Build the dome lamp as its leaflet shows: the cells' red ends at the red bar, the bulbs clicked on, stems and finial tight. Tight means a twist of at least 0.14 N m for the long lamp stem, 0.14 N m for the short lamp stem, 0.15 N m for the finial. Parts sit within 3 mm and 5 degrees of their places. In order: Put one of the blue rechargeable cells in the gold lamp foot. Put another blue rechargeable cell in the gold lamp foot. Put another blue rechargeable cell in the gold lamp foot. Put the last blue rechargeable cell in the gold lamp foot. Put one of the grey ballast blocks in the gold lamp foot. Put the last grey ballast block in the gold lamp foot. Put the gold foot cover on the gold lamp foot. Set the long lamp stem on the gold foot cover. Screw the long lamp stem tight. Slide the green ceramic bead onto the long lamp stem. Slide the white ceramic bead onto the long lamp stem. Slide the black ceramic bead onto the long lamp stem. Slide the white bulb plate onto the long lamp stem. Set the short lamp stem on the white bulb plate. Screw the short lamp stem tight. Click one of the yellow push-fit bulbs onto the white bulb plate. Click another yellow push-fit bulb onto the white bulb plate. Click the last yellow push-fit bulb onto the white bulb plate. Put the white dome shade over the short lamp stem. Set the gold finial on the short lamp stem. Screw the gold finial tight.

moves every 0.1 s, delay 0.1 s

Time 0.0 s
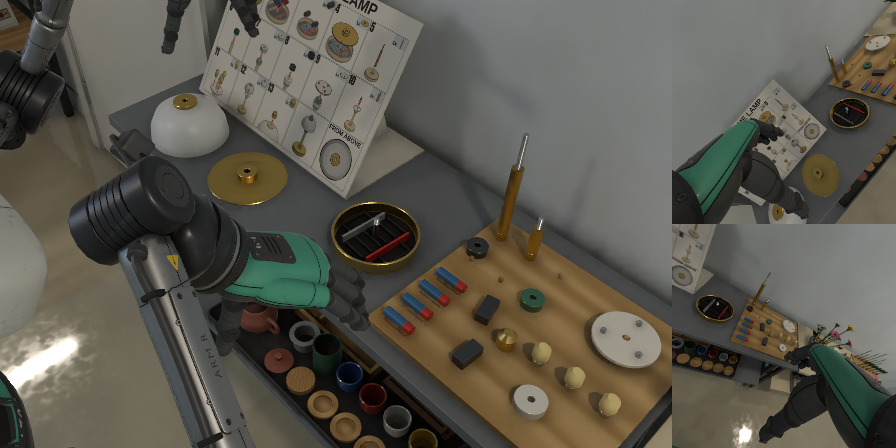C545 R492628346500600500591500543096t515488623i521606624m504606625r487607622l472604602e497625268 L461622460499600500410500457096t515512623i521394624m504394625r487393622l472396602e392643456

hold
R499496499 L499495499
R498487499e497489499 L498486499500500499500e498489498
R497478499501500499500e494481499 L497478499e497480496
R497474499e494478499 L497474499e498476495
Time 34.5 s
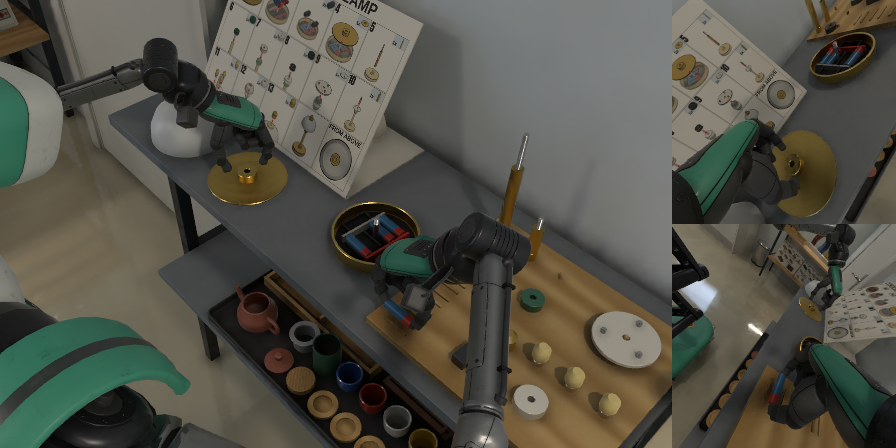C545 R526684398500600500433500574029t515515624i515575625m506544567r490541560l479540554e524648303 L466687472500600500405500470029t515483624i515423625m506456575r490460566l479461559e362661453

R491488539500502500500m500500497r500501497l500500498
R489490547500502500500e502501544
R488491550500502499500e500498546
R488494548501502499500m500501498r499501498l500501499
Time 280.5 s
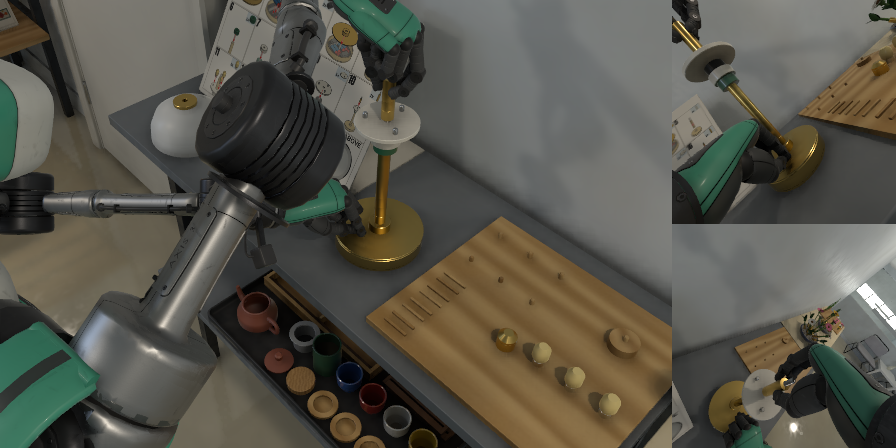C545 R520625437500600500592500461010t515534624i524560625m506558625r490543556l478542551e490589364 L510688432548586519421552467000t510446619i517441628m506455570r490458561l479460556e387679438

R502500501t501513496i499492498m500495498
R502500501500498500500t500505499i499497499m500498499
R502500501500494500500t500499500i500501500m500500499
R503501501500478501500t500499500m500501500
R503501501500459501500t500498500i500502500m500502500e526486460
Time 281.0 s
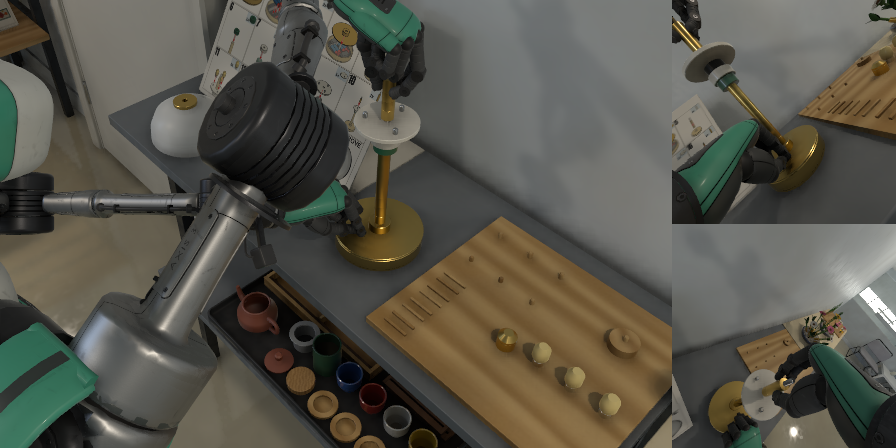C545 R520625437500600499595500469012t516533624i524561625m506558625r490543556l478542551e491589363 L510688432548586519421552467000t510445619i517441628m506455570r490458561l479460556e387679438

R503501500500449501500i500502500m500503500
R503502500499447501500e532500453
R502503502499446501500
R502502503500446501500m500502500r500500501l500500501e529516463
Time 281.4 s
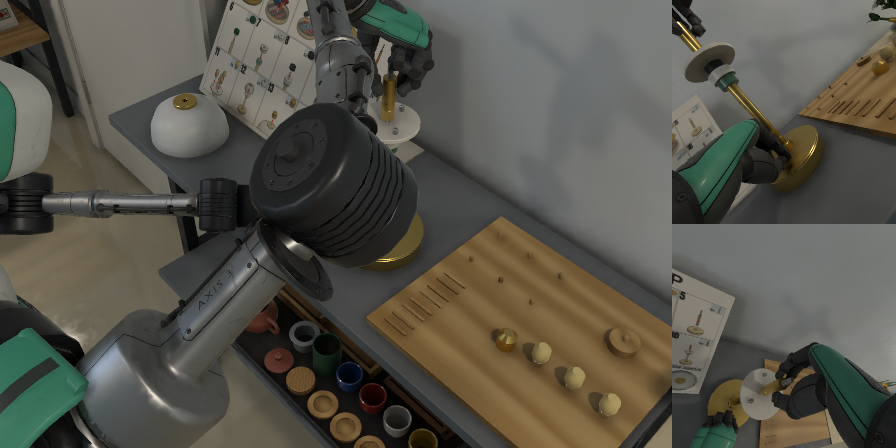C545 R521624437500600499586500551016t516531624i524564626m506561625r490543556l478542551e507587341 L510688432548586520421552467000t510445619i517441628m506455570r490458561l479460556e387679438

R503502502500447502500i500499500r500499502
R503502502500447502500
R503503502500446502500l500499501e518527491
R503503503500446502500r500500501
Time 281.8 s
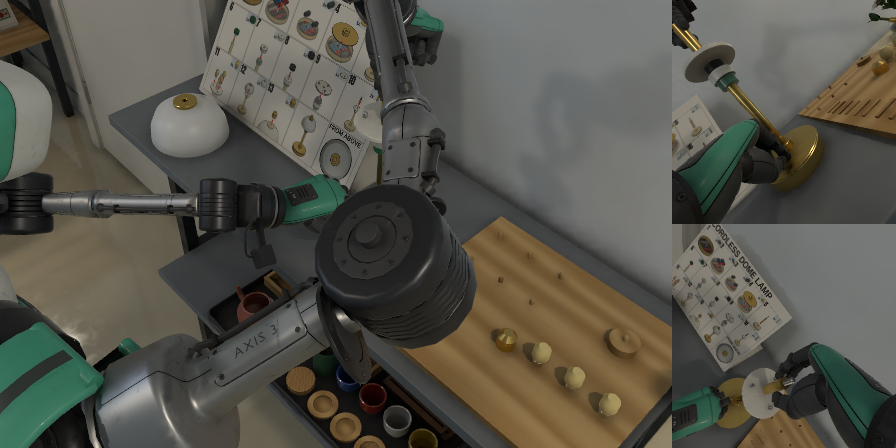C545 R521624436500600498524501597017t516531624i524564626m506563625r490542557l478541552e516597333 L510688432548586520421552467000t510445619i517441628m506455570r490458561l479460556e387678438

R503502503500447502500i499499499
R504502503500448502500l501500501
R503502504501452502500e491512536
R503503504500458501500
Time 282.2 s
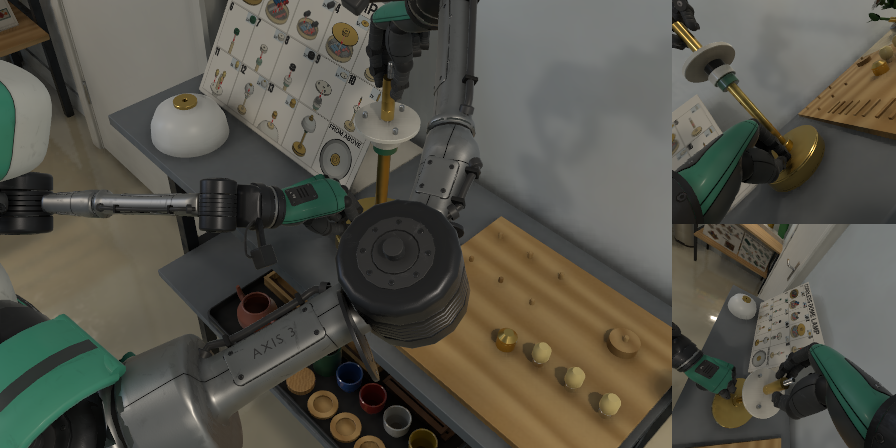C545 R521624437500600500450500586017t516531624i523563625m506563625r490542558l478541553e516605344 L510688432548586520421552467000t510445619i517441628m506455570r490458561l479460556e387678438

R503502503500464500500i500499500
R502502502500478500500
R502502502499492500500
hold
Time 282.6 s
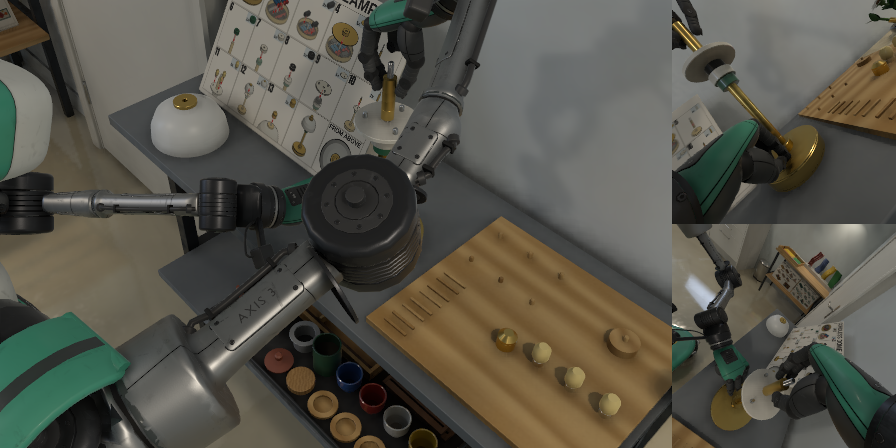C545 R522624437500600500423500564017t516531624i523563625m506563625r490542558l478541553e509606356 L510688432548586519421552467000t510445619i517441628m506455570r490458561l479460556e387679438

hold
hold
R502502502500501500500t499503500i500501500m501498500r500498508l500498507
R502502501500502500500t499505500m501496500
R502502501500507501500m500496500
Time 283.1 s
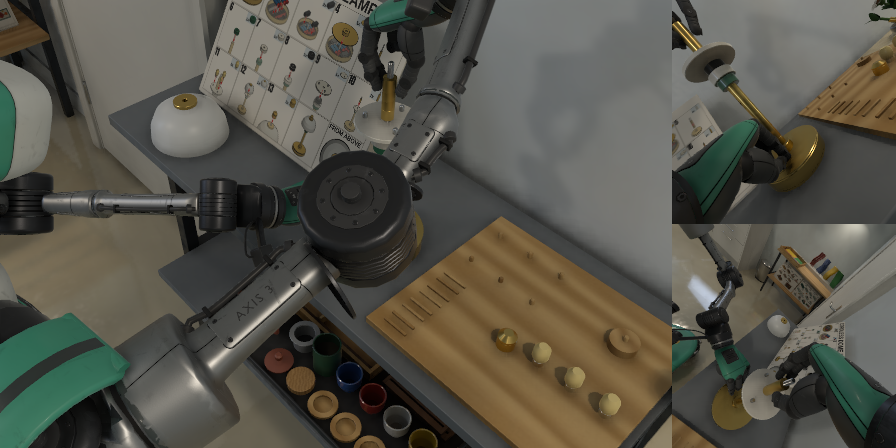C545 R521624437500600500423500564016t515532624i523563625m506562625r490541560l478540554e509606356 L510688432548586520421552467000t510445619i517441628m506455570r490458561l479460556e387679438

R502502501500514501500t500505500m500501500
R502502501500528500500t501506498i500498500m500498499r500501500l501500500e519498465
R502502501500542499500t502511496i500495499m500495497r500500497l501500497
R501501501501549500500t503515494i499493498m499491496e512486457
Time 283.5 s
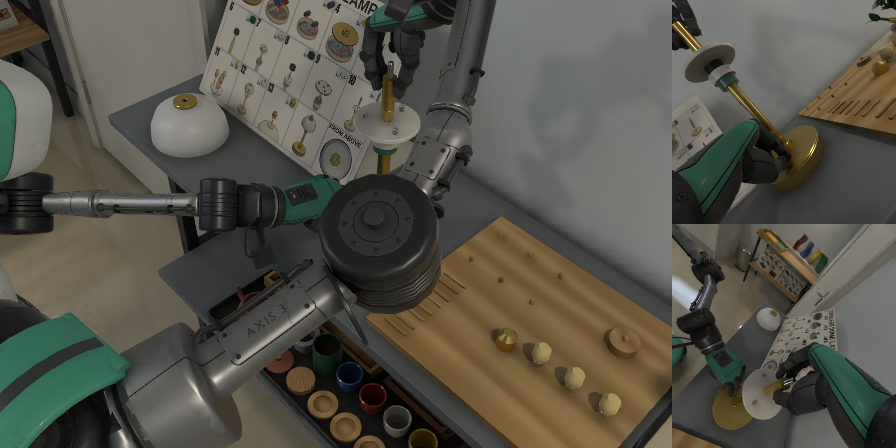C545 R522624437500600499448501585012t514536625i524564625m506562625r490540566l479539560e517605342 L510688432548586519421552467000t510446619i517441627m506455570r490458561l479460556e387678438

R500501501501551500500i499493498r500500497
R500501502501551500500i499493498r500500497l501501497
R500501502501551500500m500493498r500500497e490474490
R501501502500552499500r500500497
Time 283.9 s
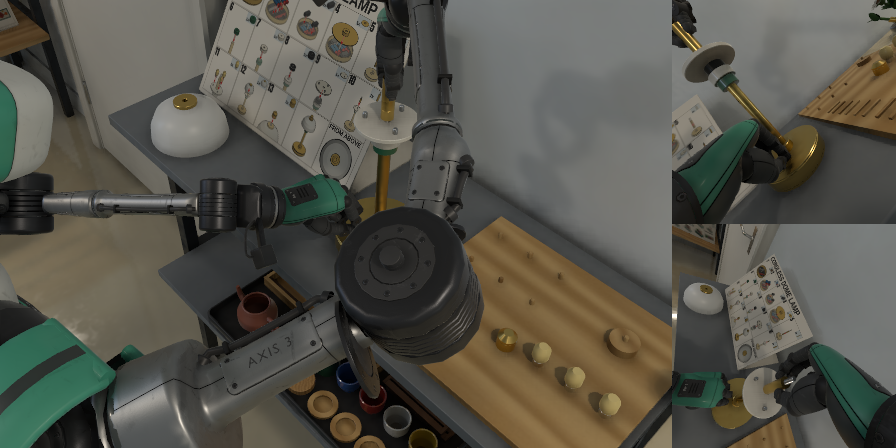C545 R521625436500600499512501599009t514537624i524563625m505559624r490540563l479539557e517599333 L510688432548586520421552467000t510446619i517441627m506455570r490458561l479460556e387679438

R501500503500552499500i498493498r500500497l500500498
R501500504500552499500e474475524
R502500503500552499500i498492498m500495498r500501497l500500498e470478532
R502500503499552499500
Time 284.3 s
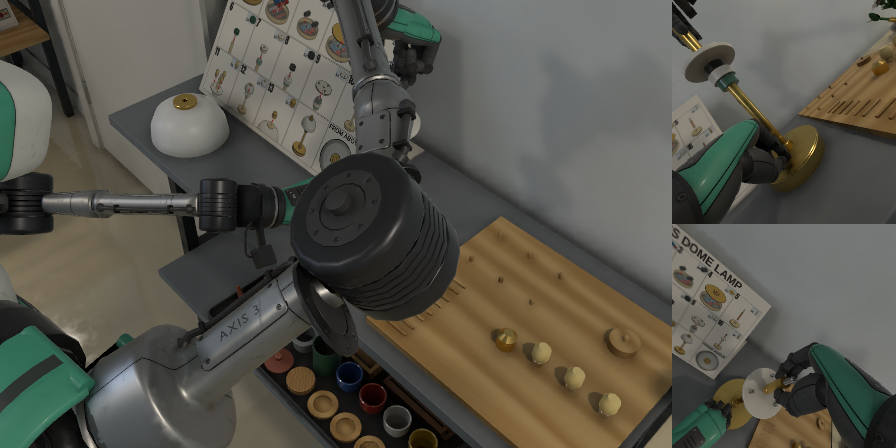C545 R520625436499600500584501555009t515537624i524563625m506558625r490540559l479540553e506586341 L510688432548586520421552467000t510445619i517441628m506455570r490458561l479460556e387679438

R503500504499551499500
R503500503500539499500t502514495r499501499l500501499e474499536
R502500502500526499500
R503500502499519499500
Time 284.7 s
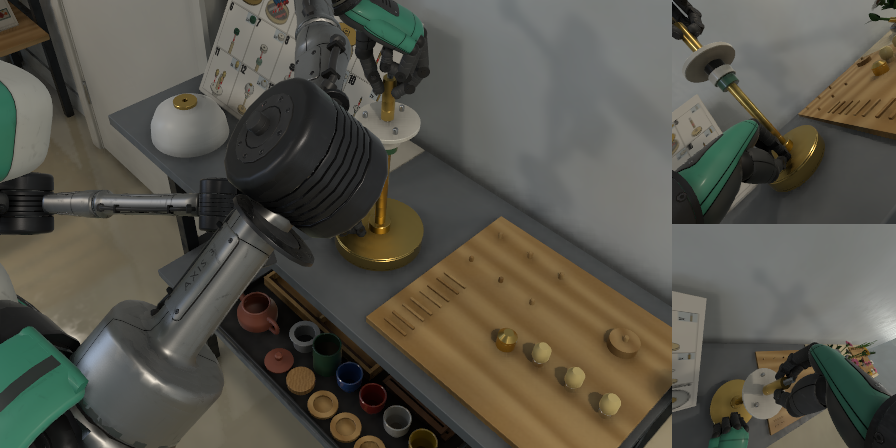C545 R520625437499600501600501494009t514536624i523562625m506558625r490541557l479540552e496585355 L510688432548585519421552467000t510445619i517441628m506455570r490458561l479460556e387679438

R503500502499518499500t502512496i499494498m500497498r500501499l500501499
R503500502500518500500t502514495
R503500502500516500500i499493497m500496498r500502499
R503500502499510500500
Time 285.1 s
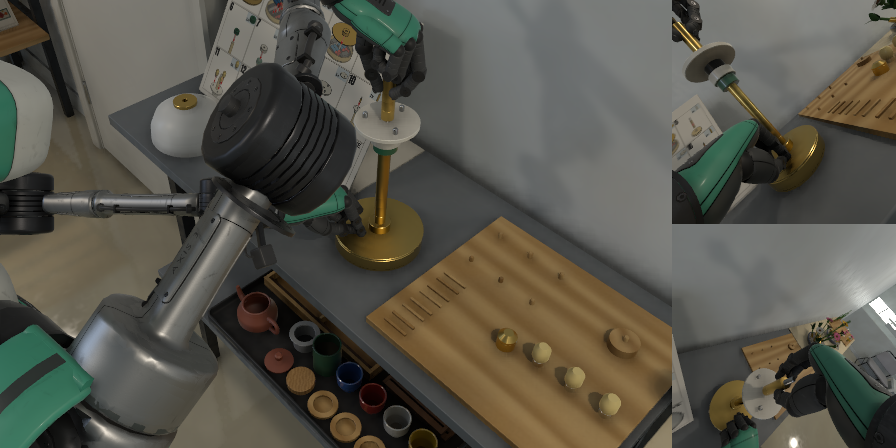C545 R520625437500600500595500470009t514536624i524562625m506558624r490542556l478541551e492587361 L510688432548586520421552467000t510445619i517441628m506455570r490458561l479460556e387679438

R503499502499504500500
hold
hold
R503500501500498500500t502508498i499496499m500497499
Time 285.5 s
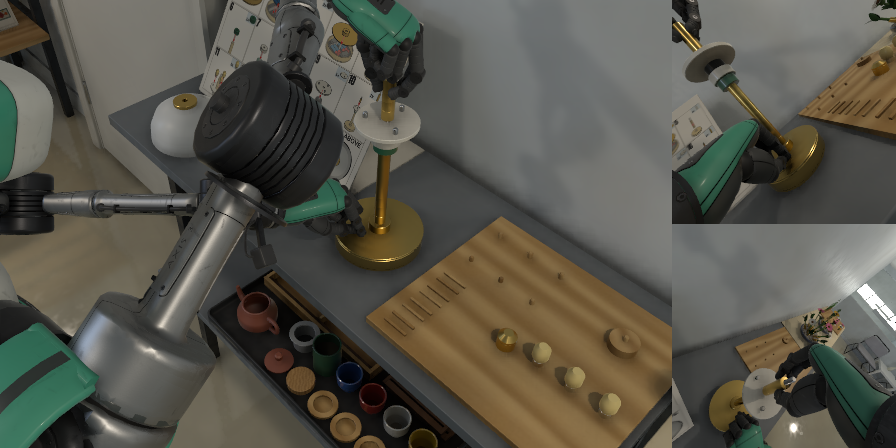C545 R520625437500600499592500462009t514536624i524562625m506558625r490543556l478542551e490589364 L510688432548586519421552467000t510445619i517441628m506455570r490458561l479460556e387679438

R503500501500492500500t500501500i500499500m500499500
R504500501500474500500t500499500i500501500m500501500e516487474
R504500501500457501500t500499500i500502500m500502500e526485458
R503501500499449501500t500500499m500503500e531492452
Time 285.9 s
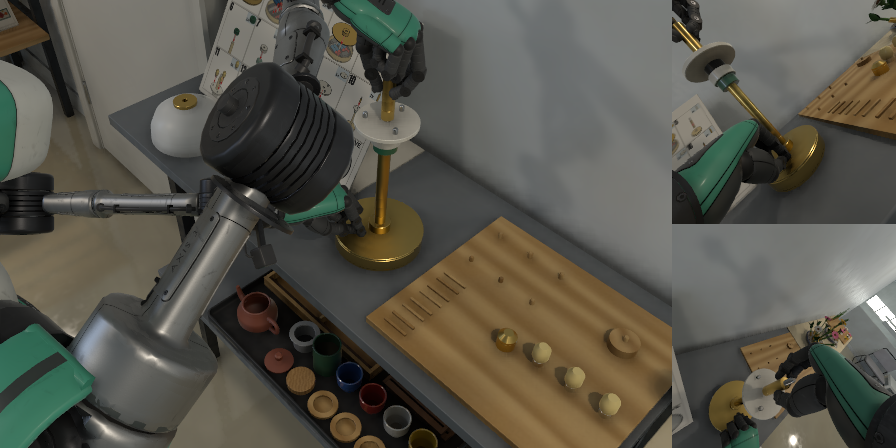C545 R520625437500600500599500488013t514533624i524562625m505559625r490543556l478542551e497585353 L510688432548586519421552467000t510445619i517441628m506455570r490458561l479460556e387679438

R503502500499446501500i500501500m500502500
R503503501500446501500i500499500e532510458
R503503501500447502500i500497500
R502502501500446502500
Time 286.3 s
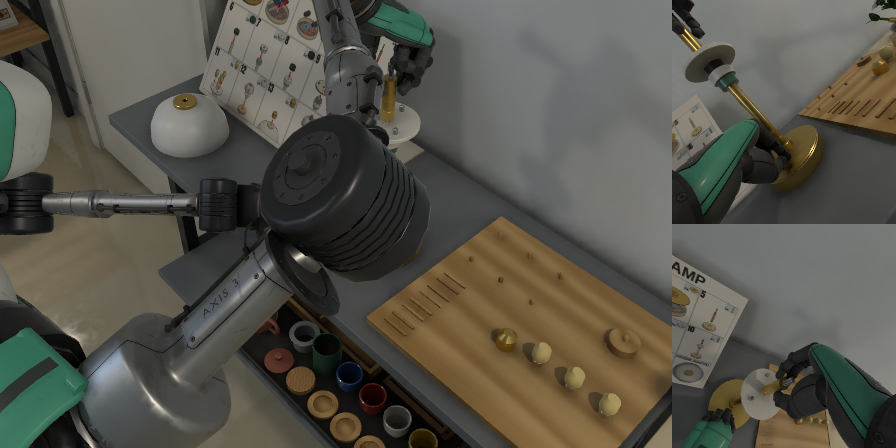C545 R520624437500600499579500562014t514533624i524563625m505561625r490543556l478542551e510588336 L510688432548586520421552467000t510445619i517441628m506455570r490458561l479460556e387678438

R502502502500446501500e522527483
R503502502500447501500
R503502502500447501500i499497499
R503502503500446502500e505523519
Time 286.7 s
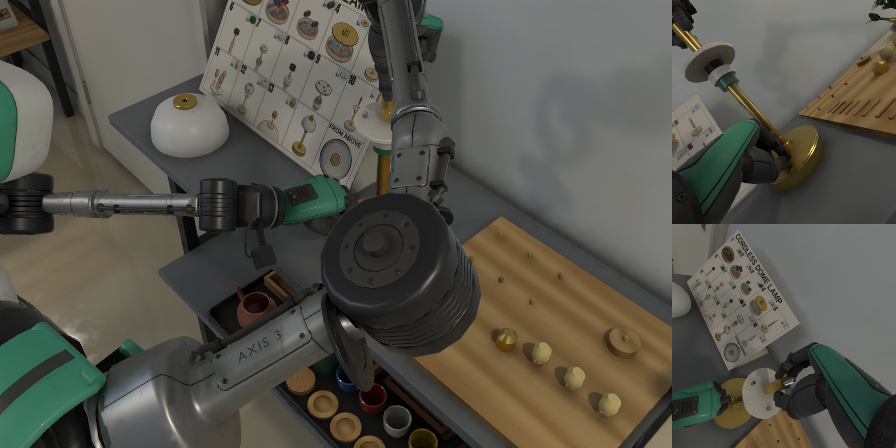C545 R521624436500600499521501598014t514534623i524563625m505562625r490543556l478542551e517597332 L510688432548585520421552467000t510445619i517441628m506455570r490458561l479460556e387679438

R503502503500447502500i499497499
R502502503500452501500i500496499
R503502503500458501500
R503502502499466501500
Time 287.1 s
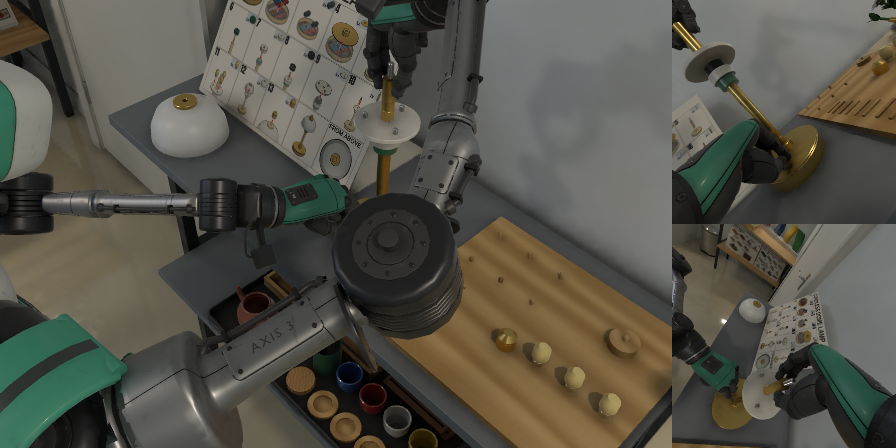C545 R521624437500600500440500580013t514534623i524562625m505562625r490543556l478542551e514606349 L510688432548586520421552467000t510445619i517441628m506455570r490458561l479460556e387679438

R502503502499482500500
R502502502500495500500i499497499
hold
hold
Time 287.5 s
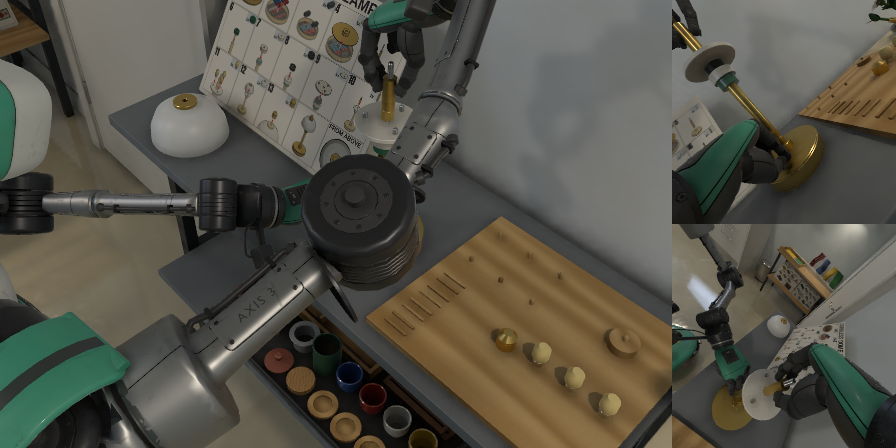C545 R521624437500600500423500564013t514533624i524561625m505562625r490543556l478542551e510606356 L510688432548586520421552467000t510445619i517441628m506455570r490458561l479460556e387679438

R503502502499501500500t501498501i500501500m501496500r500497510l501497509
R503502502499502500500i500502501
R502502501500507500500t501499500m501501500
R502502501500514500500t501506499i499498500m500499499r500500502l500501501e513498479
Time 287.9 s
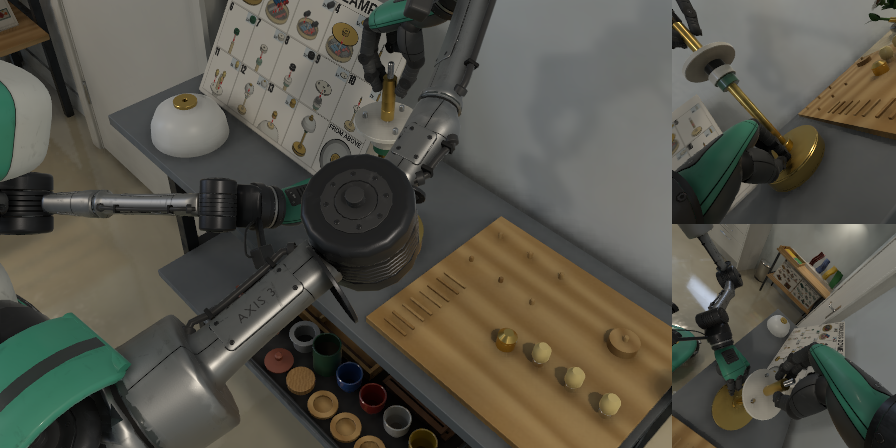C545 R521624437500600500424500565015t514532624i524562625m506560625r490540563l479539557e510606356 L510688432548586519421552467000t510445619i517441628m506455570r490458561l479460556e387679438

R503502500500528500500t502512496i499494498m499496497r500500497l500501498
R503502501500542500500t502515495i499493497m499493497l501500497e518492456
R502501501501549500500l501500497
R501501501501552500500i499492498m500493498r500500497e504482465
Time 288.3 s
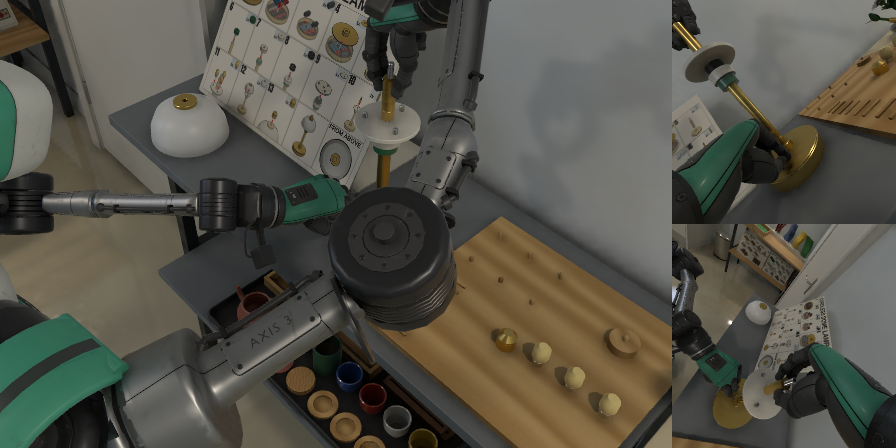C545 R521625437500600499455501589011t515536623i524561625m506561624r490540563l479539558e517605342 L510688432548586520421552467000t510445619i517441628m506455570r490458561l479460556e387679438

R501501501501552500500t501511497l501501498
R501501501501552499500r500500497l500500498e489473489
R501501502501552499500r500501497l500500498
R501501502500552499500e478472513
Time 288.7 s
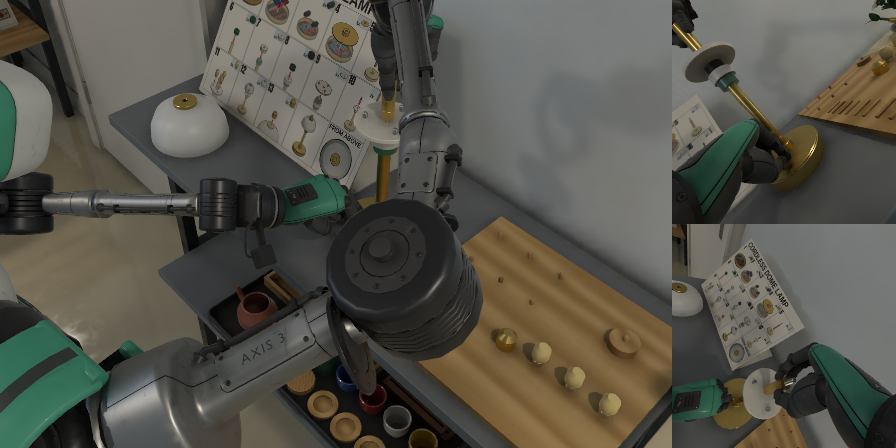C545 R521625436500600500540501592010t515536623i524561625m506560625r490540560l479540554e514593333 L510688432548586520421552467000t510445619i517441628m506455570r490458561l479460556e387679438

R502501502500552499500r500501498l500501498
R502501502500552499500e471480531
R502501502500552499500t502512496r500501498l500501498
R502501502500552499500
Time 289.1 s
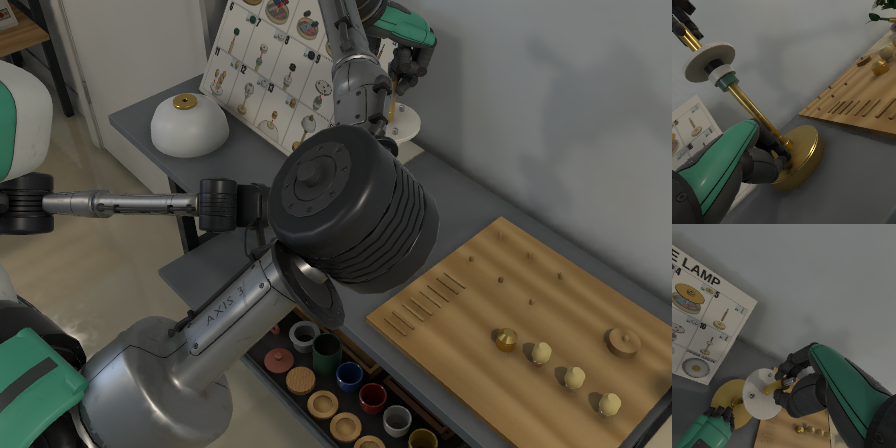C545 R520625437499600500589501546010t515536624i524561625m506560625r490541558l479540553e505585341 L510688432548586520421552467000t510445619i517441628m506455570r490458561l479460556e387679438

R502500502500551499500e468503546
R502500502499549499500t501512496r499501499l500501499
R502500502499532500500
R502501502500511500500
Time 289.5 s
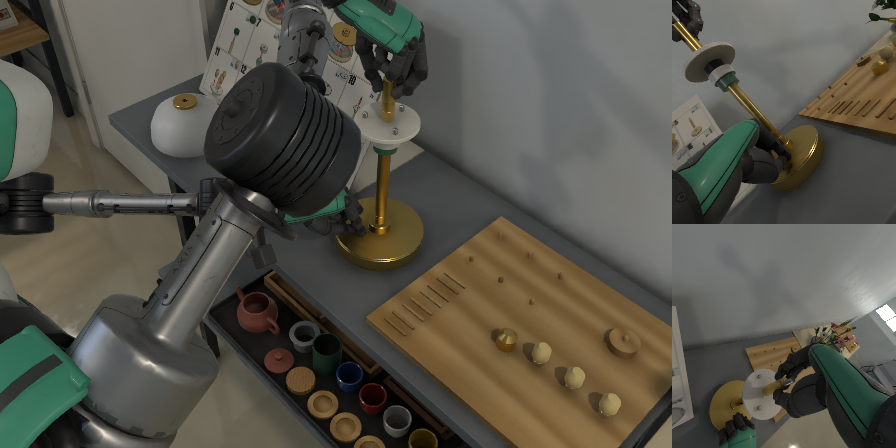C545 R520625437500600500594500465010t515535624i524561625m506559625r490542556l478541551e490588363 L510688432548586519421552467000t510445619i517441628m506455570r490458561l479460556e387679438

hold
hold
hold
R502500501499498500500t501510497i498494498m500496498
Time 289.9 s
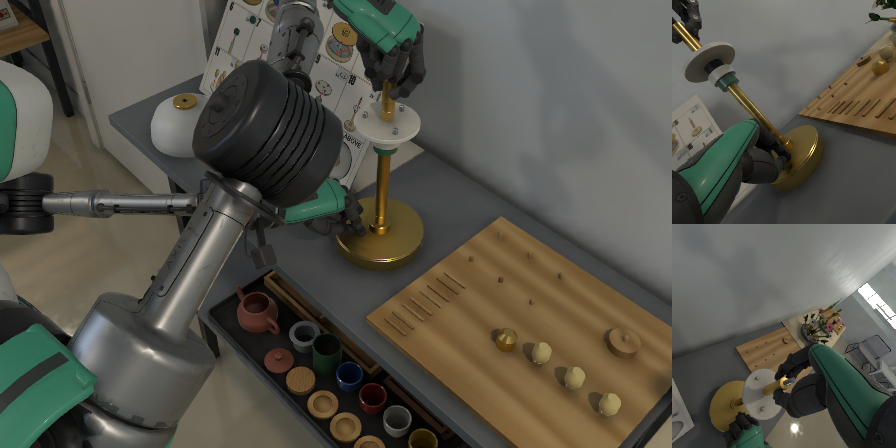C545 R520625437500600500592500462010t515535624i524561625m506559625r490542556l478542551e490588363 L510688432548586520421552467000t510445619i517441628m506455570r490458561l479460556e387679438

R502500501499492500500t500504499i499498499m500499499
R503501501500475501500t500499500i500501500m500501500e515487474
R503501500500457501500t500499500m500501500
R503501499500449501500t500498500i500502500m500502500
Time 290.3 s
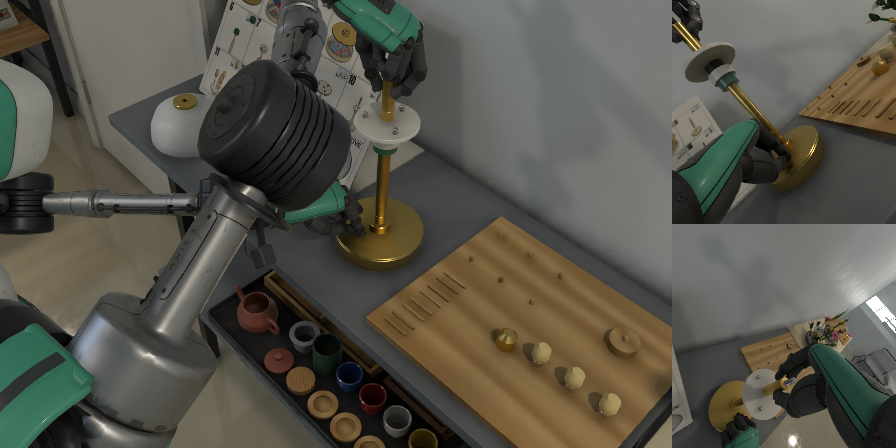C545 R520625437500600500599500487013t515534624i524562625m506560625r490542556l478542551e496584353 L510688432548586519421552467000t510445619i517441628m506455570r490458561l479460556e387678438

R503502501499447501500e532502454
R503503502499446501500i500501500
R502503502500446502500e529517464
R503503501500447502500
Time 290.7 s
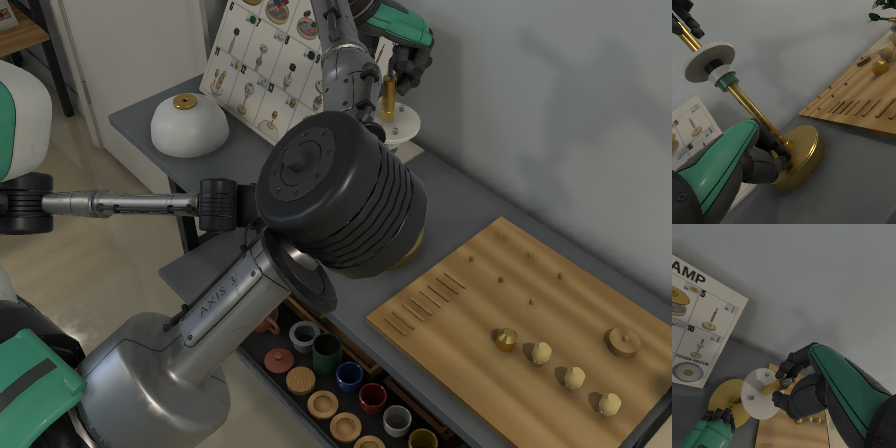C545 R520625437500600499578500562016t515532624i524564626m506561625r490542556l478542551e510588336 L510688432548586519421552467000t510445619i517441628m506455570r490458561l479460556e387679438

R503502502500447502500
R503502503500446502500e518528494
R503502503500446501500
R503502503500447501500
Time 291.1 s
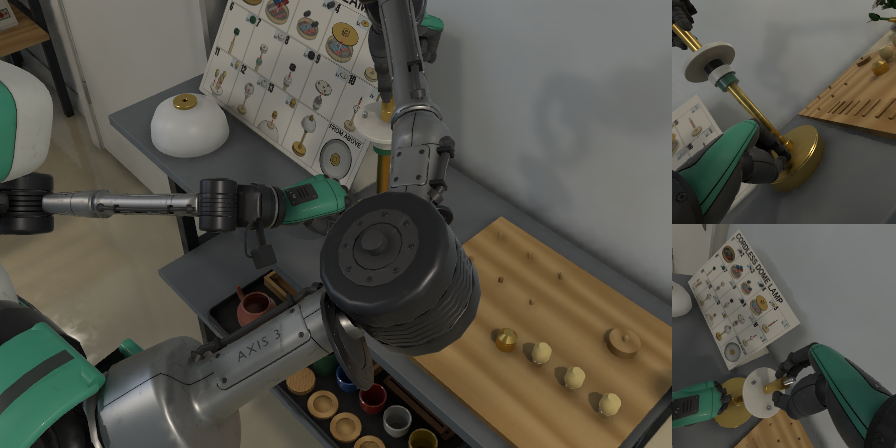C545 R521624436501600499510501600016t515532624i524564626m506562625r490542556l478542551e517599334 L510688432548586520421552467000t510446619i517441627m506455570r490458561l479460556e387678438

R503503503500448502500
R503502503500453502500i500499500
R503502503500458501500e482505544
R502502503500466500500
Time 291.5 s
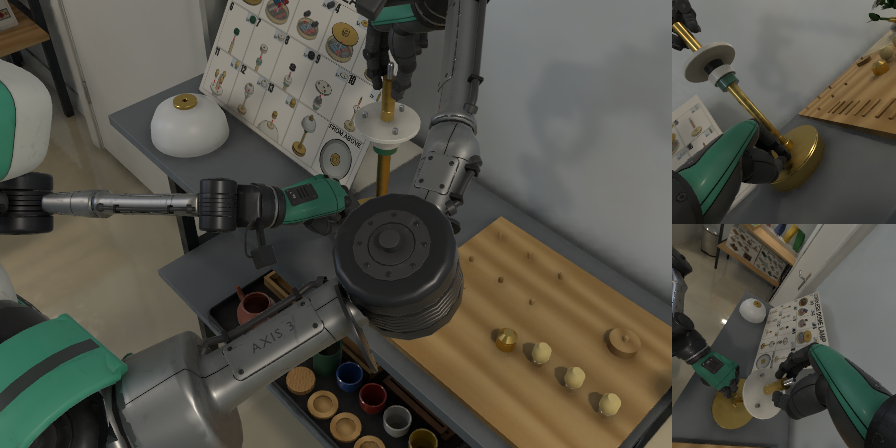C545 R521624437500600500440500580016t515532624i524564626m506562625r490542556l478542551e514606349 L510688432548586520421552467000t510445619i517441628m506455570r490458561l479460556e387678438

R502502503500482500500
hold
hold
Rt500499500m500501500r500499502l501498502
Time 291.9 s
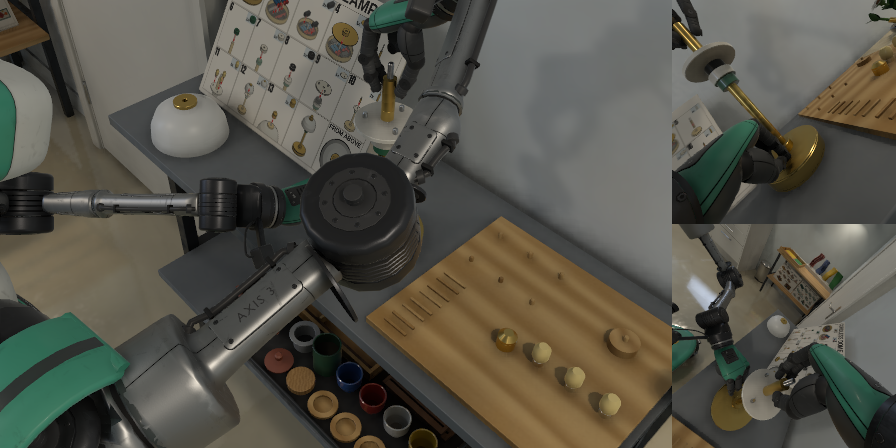C545 R521625437500600500423500564016t515532624i524563626m506562625r490542556l478542551e510606355 L510688432548586519421552467000t510445619i517441628m506455570r490458561l479460556e387679438

Rt500503501i500494500r501498510l501497509
hold
R502502502499503500500t500504500i499493499
R502502501500508500500t500502499i499497499
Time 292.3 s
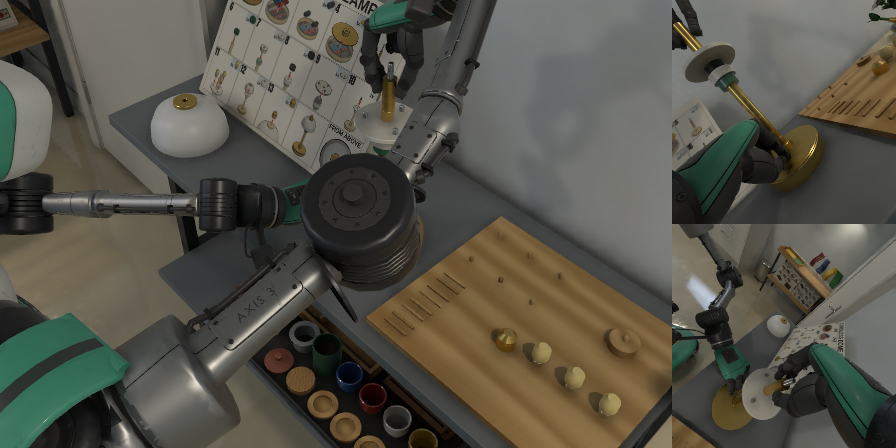C545 R521625437500600500424500565014t515533625i525560626m506563625r490540565l479538559e510606355 L510688432548586520421552467000t510445619i517441628m506455570r490458561l479460556e387679438

R503502501500518500500t501508497i499495498m500498499l500501500
R503502501500533500500t502513496i499493498m500496499r500500497l501500498e519496462
R502502501500545500500t502516495i498491497m500494498l501500497
R502502501501550500500l501500497e509484459
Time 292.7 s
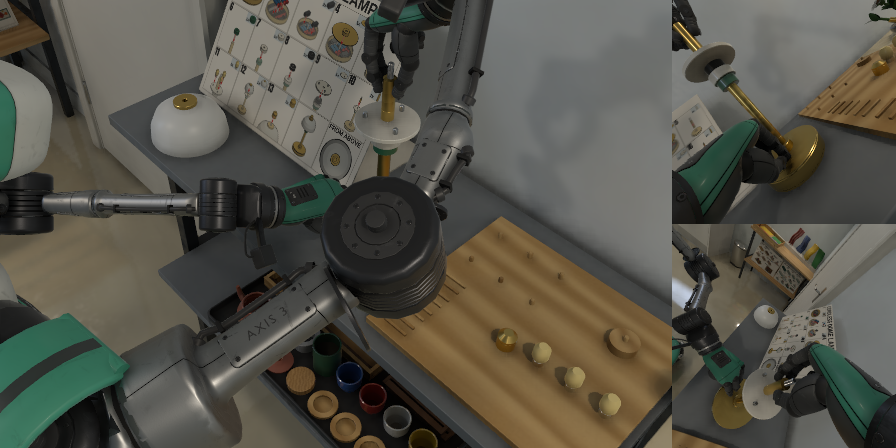C545 R521625437501600499453501588010t514536624i525560626m506562624r491540564l479539559e517604340 L510688432548586520421552467000t510445619i517441628m506455570r490458561l479460556e387678438

R501502501501551500500i497490497r499500497l501500497
R501502502501551500500t503514495m500495498
R502502502500552500500r500500497l500500498e486472494
R502501502500552500500t504514495i498490496r500501497l500500498
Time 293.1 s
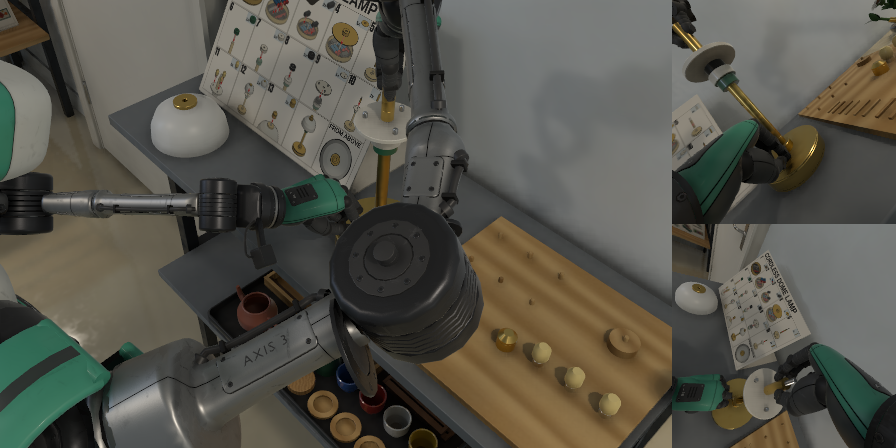C545 R520625437500600500527500596009t514536624i524560626m506561624r490540561l480539555e515594332 L510688432548586520421552467000t510445619i517441628m506455570r490458561l479460556e387679438

R502501502500552499500
R502501502500552499500r500501497l500501498e473477526
R502501503500552500500
R503501503500552500500e469490540
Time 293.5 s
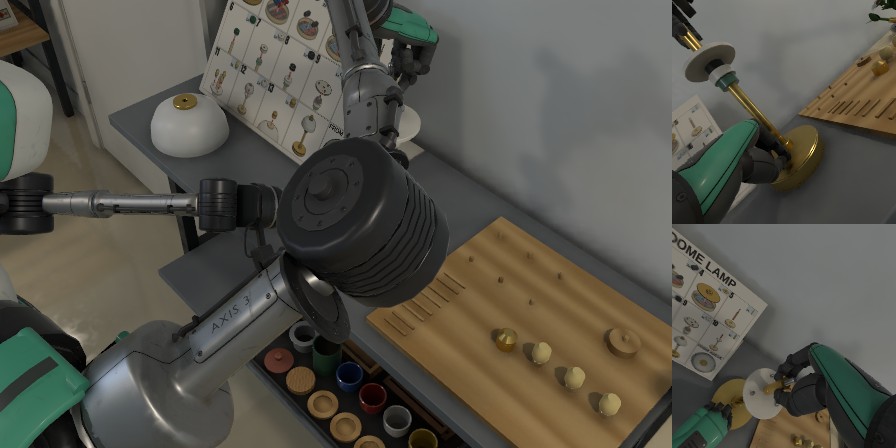C545 R520625437500600500587500549009t515536624i525560626m506561624r490541558l479540553e504584342 L510688432548586519421552467000t510445619i517441628m506455570r490458561l479460556e387679438

R503501502500551499500r499501499l500501499
R502500502500551499500
R502500502500545499500
R502500502499525499500r500501499l500501499
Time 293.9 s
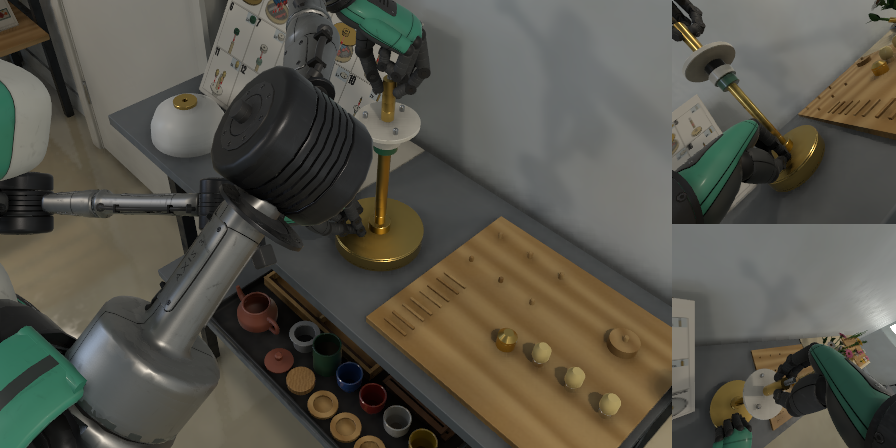C545 R520625437500600500597500475009t515536624i525559626m506561624r490542557l478541552e491587361 L510688432548586519421552467000t510445619i517441628m506455570r490458561l479460556e387678438

R502500501499508500500t504514495
Rt503510497i498492498m500497499r500501499
hold
R502500501500499500500t502507498i498494498m500498499e498496498
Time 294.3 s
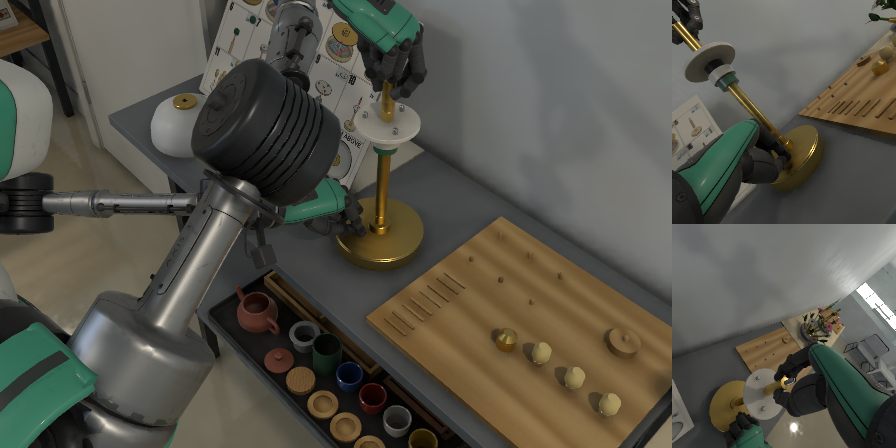C545 R520625437500600500592500461010t515536624i525560626m506561624r490543556l478542551e489589364 L510688432548586519421552467000t510445619i517441628m506455570r490458561l479460556e387678438

R502501501500496500500t500502499i500498499m500499499
R502501501500488501500t500499500i500501500m500501500
R503501500499470501500t500499500i500501500m500502500
R503501500499455501500t500499500i500502500m500502500e527486456
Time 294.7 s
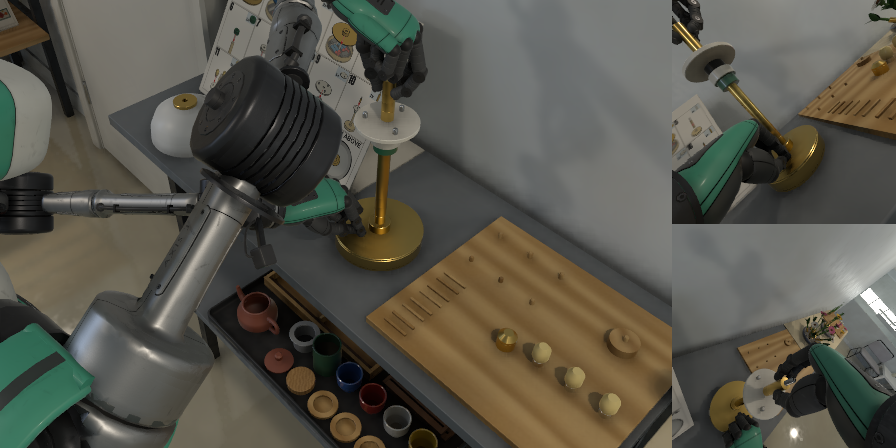C545 R520625437500600500597500474013t515534624i525561626m506562624r490543556l478542551e493585357 L510688432548586519421552467000t510445619i517441628m506455570r490458561l479460556e387678438

R503502500500448501500t499499500m500502500
R502502501500446501500m500499500
R502502501500446501500t499499499e531511459
R502503501500447502500
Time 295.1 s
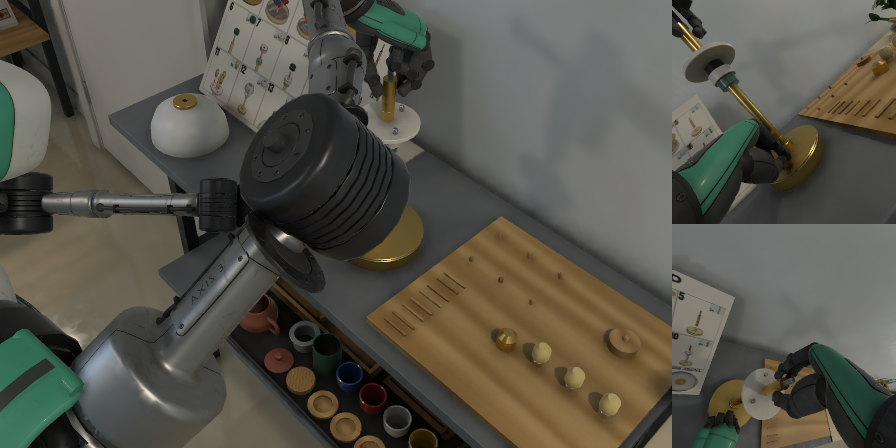C545 R520625437500600499592500540016t515533624i525563626m506563624r490543556l478542551e504584343 L510688432548586520421552467000t510445619i517441628m506455570r490458561l479460556e387678438

R502502502500447502500
R503502502500446501500e522527485
R503502502500446501500i499500499
R503502503500447502500
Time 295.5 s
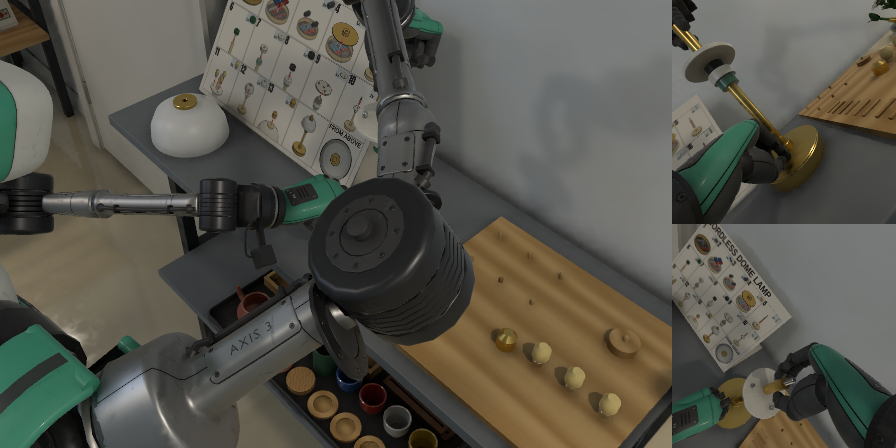C545 R521625436501600499526501597016t515532624i525563626m506562625r490543556l478542551e516597332 L510688432548586520421552467000t510445619i517441628m506455570r490458561l479460556e387679438

R503502503500447502500e505523522
R503502503500448501500m500499500
R503502503500454501500
R503503503500459501500m500498499
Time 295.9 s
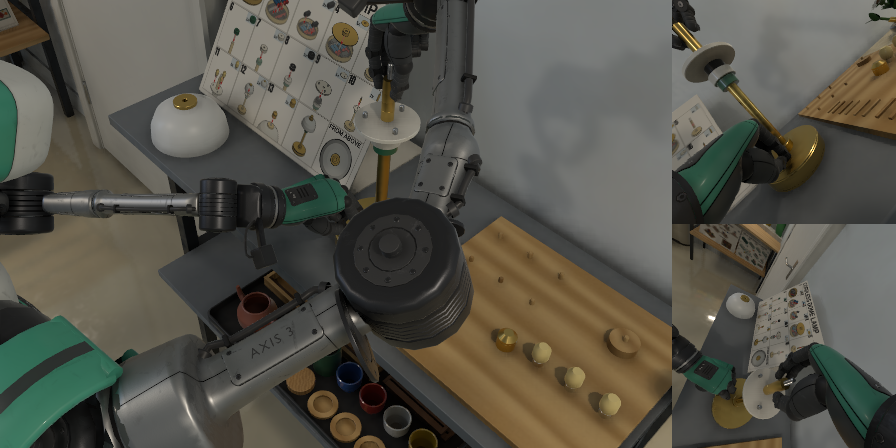C545 R521624437500600500450501587016t514532623i524563625m506562625r490543556l478542551e515605345 L510688432548586520421552467000t510445619i517441628m506455570r490458561l479460556e387679438

R503502503500469501500
R502502502499485500500
Rt500501501
hold
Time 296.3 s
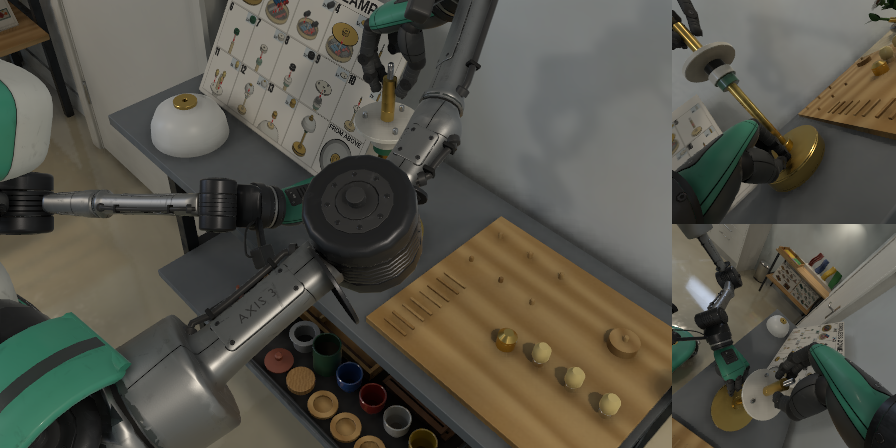C545 R521625437500600500423500564016t514532623i524563625m506561624r490543556l478542551e510606356 L510688432548586519421552467000t510445619i517441628m506455570r490458561l479460556e387679438

hold
R503502502500501500500t500503500i499495500m500502501r500497510l501497509
R502502502500502500500t500505500
R502502501500507501500
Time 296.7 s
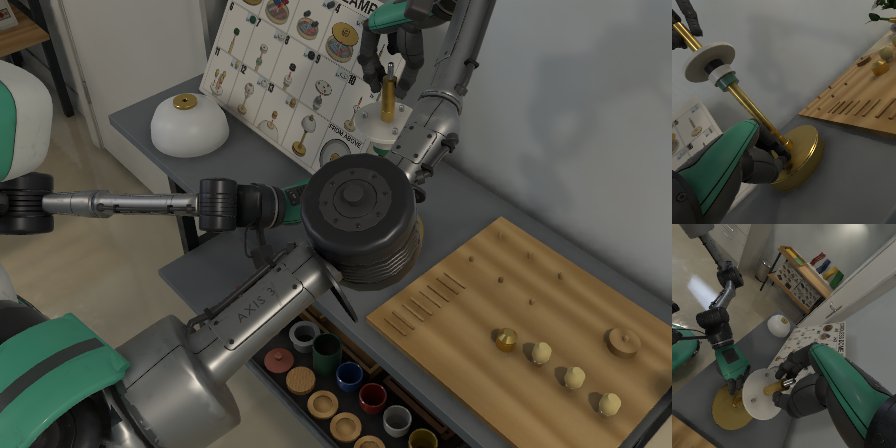C545 R521625437500600500423500564014t515533624i524563625m506561624r490542557l478541552e510606355 L510688432548586519421552467000t510445619i517441628m506455570r490458561l479460556e387679438

R503502502500514501500t501503499i500499499e511498481
R503502502500528500500t502507497i499497498m500497499r500501499l500501499
R502502501500542499500t502511496i499495498m500495498r500500497l501500497e517489454
R501502501500549499500t502506498i499496499m500497499
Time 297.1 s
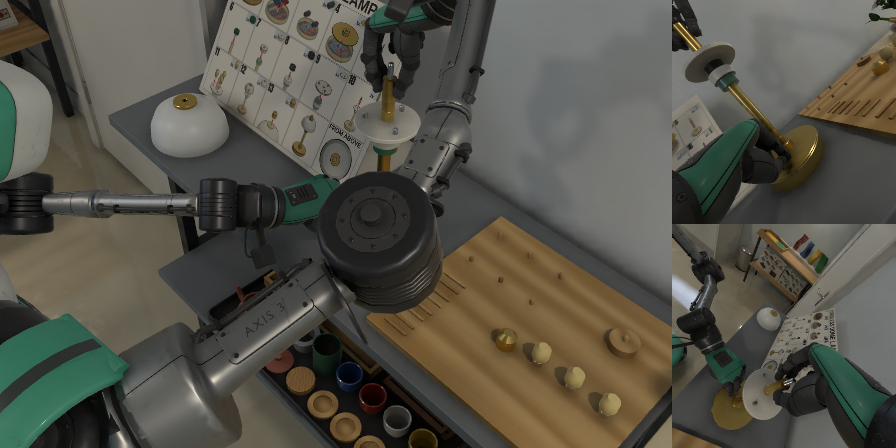C545 R521625437500600499448501585012t514535624i524561625m506562625r490540565l479539559e516604341 L510688432548586519421552467000t510445619i517441628m506455570r490458561l479460556e387679438

R501501501501551500500t501507498i499495499r500500497l501501497
R501501502501551500500t502508498i499494499m500497499r500500497l501501497
R501502502501551500500t502510497i499493498m500496498e489474491
R501501503500552500500t503511496m500495498r500500497l500500498
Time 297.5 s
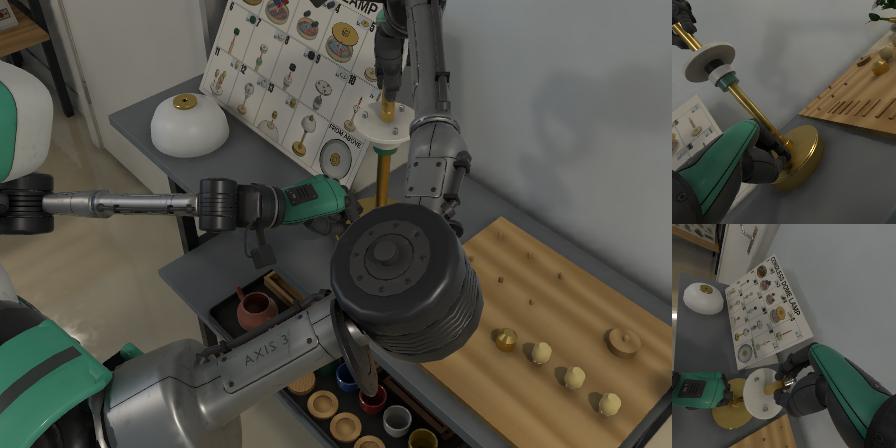C545 R521625436500600499512501599011t514536624i524561625m506562625r490540561l479540556e517598332 L510688432548586520421552467000t510445619i517441628m506455570r490458561l479460556e387679438

R502501503500552499500t503513496i498492497l500500498e477471515
R502501503500552499500m500494498r500501497l500500498
R502501503500552499500m500495498l500501498e470480533
R502501503500552499500
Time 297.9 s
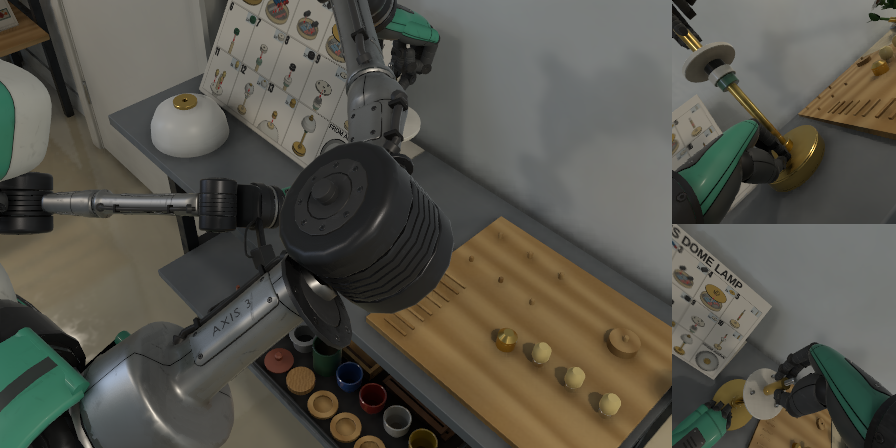C545 R520625437499600500584501555010t514536624i524561625m506561624r490540558l479540553e505584341 L510688432548586520421552467000t510445619i517441628m506455570r490458561l479460556e387678438

R502500503500550499500t502511496i499493498m500497499r500501499l500501499
R502500503499539500500t502509497i499495498m500498499l500501499e474502536
R502500502499525500500t502511497i499494498m500497499r500501499
R502500502500518499500t502509497i499495498r499501499l500501499
